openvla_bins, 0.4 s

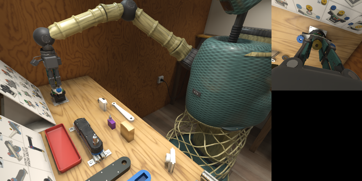R -443 -48 782, -6 87 49, -63 -42 66, 27. Base. Camera 485, 4 -87 -49

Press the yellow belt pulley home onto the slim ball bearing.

128 117 121 128 128 128 0 128 128 128
